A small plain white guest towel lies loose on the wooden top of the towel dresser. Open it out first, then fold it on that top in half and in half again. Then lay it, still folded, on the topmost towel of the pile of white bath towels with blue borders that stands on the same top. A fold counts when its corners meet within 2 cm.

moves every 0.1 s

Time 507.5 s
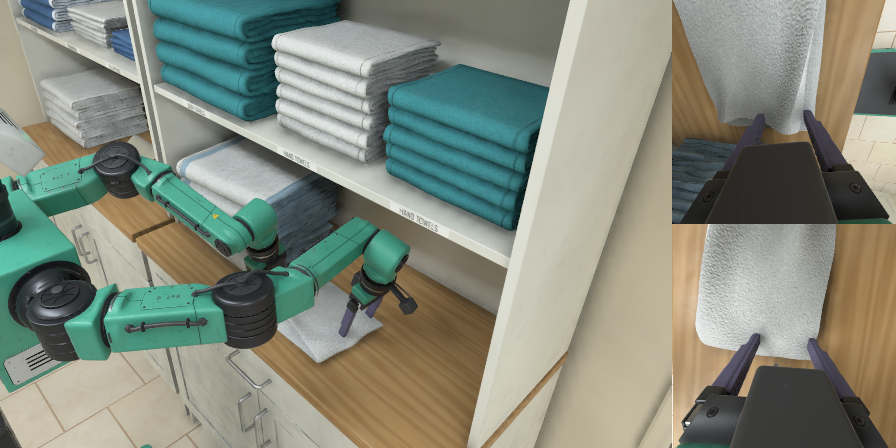C533 R509699454479595522572499569070e465632393 L464697473508598520433520428057e390623483

L499506500
hold
hold
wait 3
L499499501
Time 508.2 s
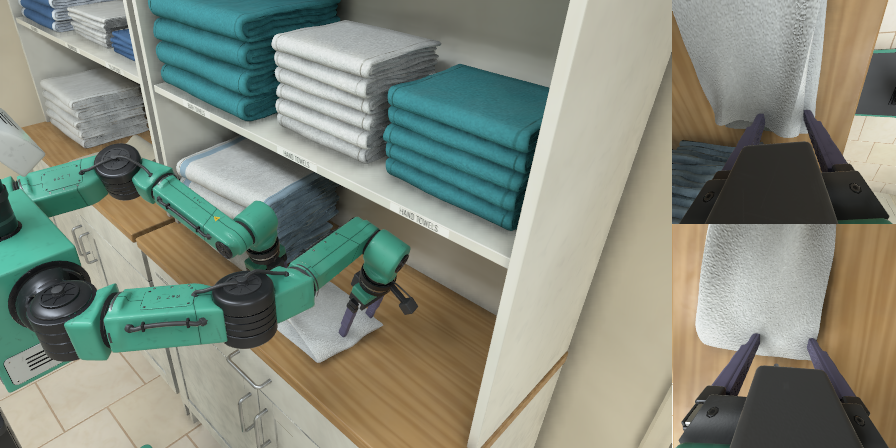C533 R509699454479595522572499569070e465632393 L464698473507598520433520428057e390624484

hold
L498499501
hold
hold
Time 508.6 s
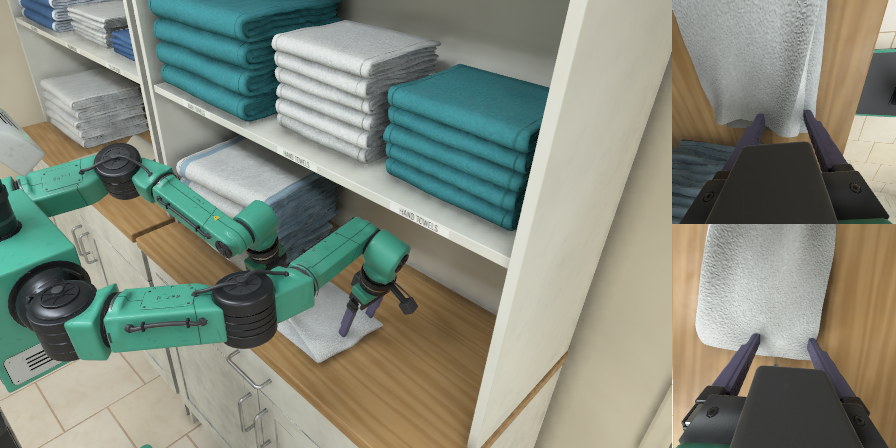C533 R509699454479595522572499569070e465632393 L464698473508598520433520428057e390624484

L498499498500500500487
L496500497500500500476
L495500496
L495499496501500499490
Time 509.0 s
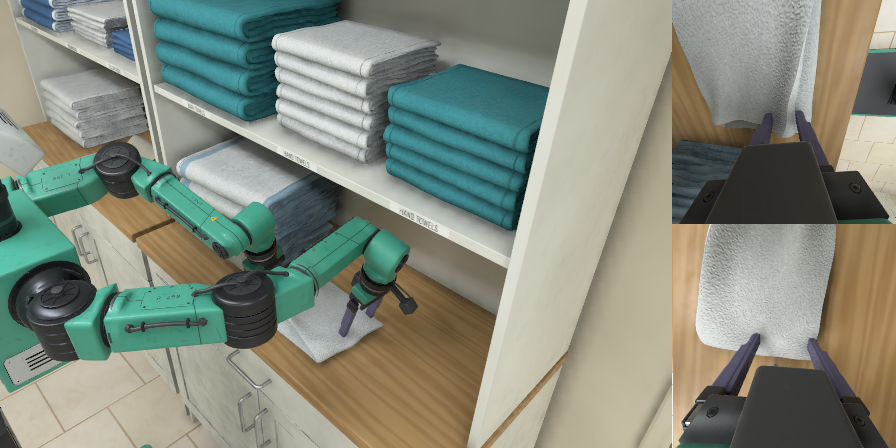C533 R509699454479595522572499569070e465632393 L463698472508598520433520428023e389623484

L495499496
L495500496501500499490
L495500496
L495500496501500499493
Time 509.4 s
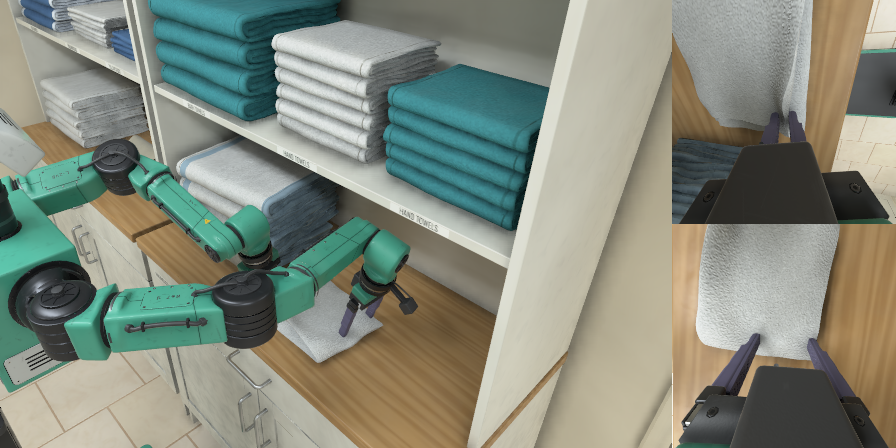C533 R509699454479595522572499569070e465632393 L462698470509597521434522428006e389622485

L495500496
L495499496
L497499498501500500500
L498499499501500499500
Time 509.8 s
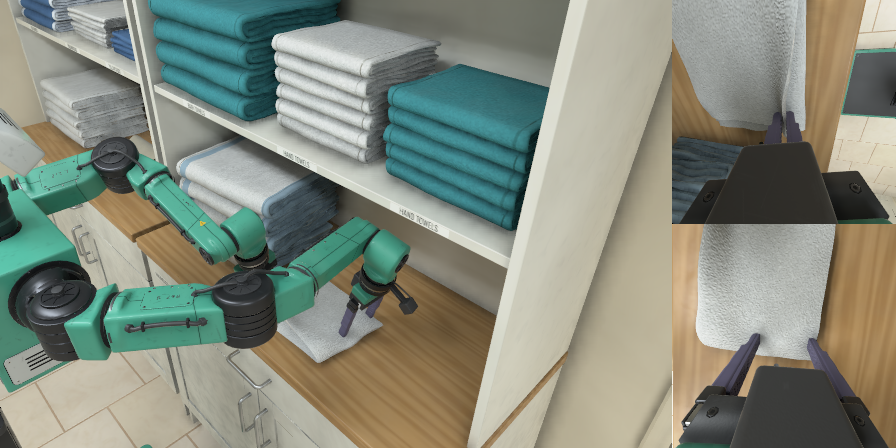C533 R509699454479595522572499569070e465632393 L460698469510597523434523429006e388621486

hold
L499499500501500499500
L499499501505500495500
L498499500509501489490
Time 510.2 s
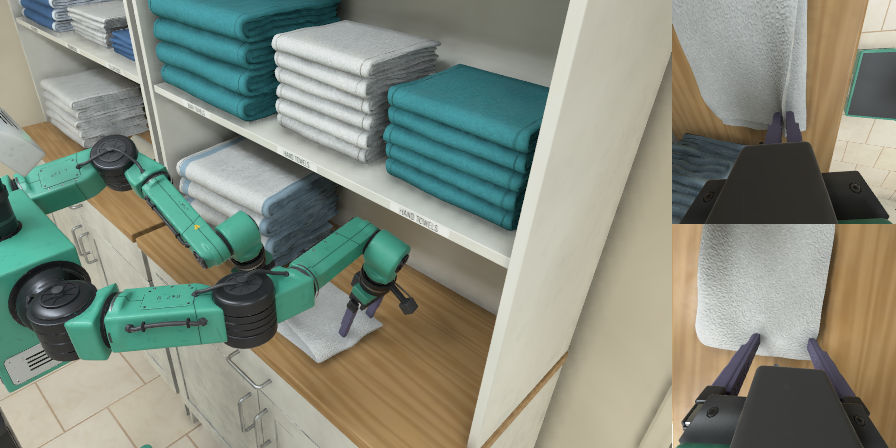C533 R510699454479595522572499569070e465632393 L460698469515595528435531430006e388620486

L498499500510501487500
L498499500511501487500e497488498
L498499501511501487500
L498499501511501486500e500497498
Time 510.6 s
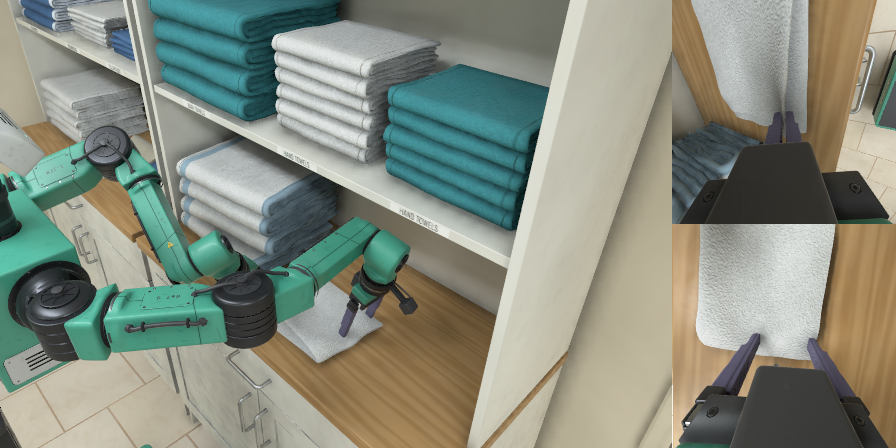C533 R509699454479595522572499569070e465632393 L460697469533585542442553438005e386615486

L498499501512501486500e502506500
L498499501512501487500e504512500
L498500500512501487500e505515499
L498500500512501487500e506518497
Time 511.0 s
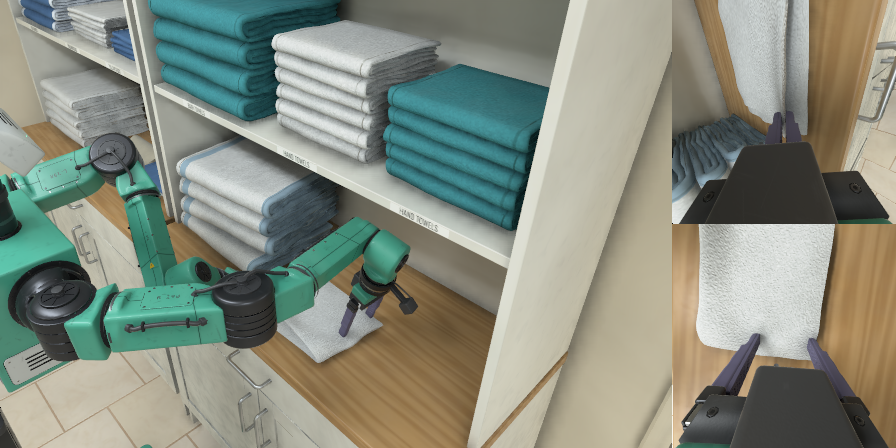C533 R509699454479595522572499569070e465632393 L459697469549568554453573450005e388619486

L498499500513501487500e506519496
L498499500512501487500e506519495
L499499499507501492500
L499499500503500497500
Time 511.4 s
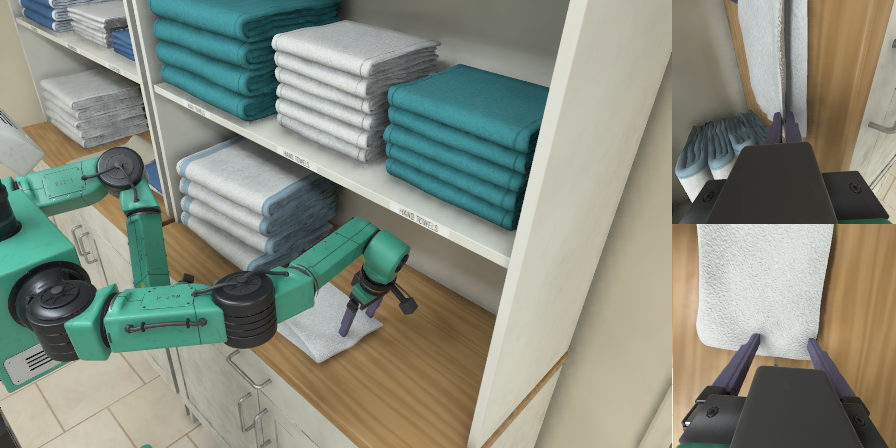C533 R509699454479595522572499569070e465632393 L459697469558553561464585461005e390625485

hold
hold
hold
L498500499501500498500e500506502
L497500497503500497510e501511501
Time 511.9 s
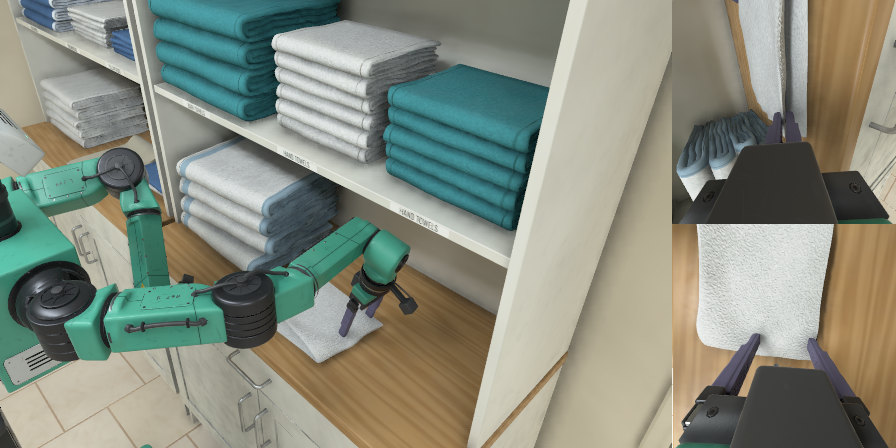C533 R509699454479595522572499569070e465632393 L459697469559552562465585461005e390626485

L497498498502500498509
L499496500501500499518e499504503
L500494502e498506505
L499494501500500500513e498505505
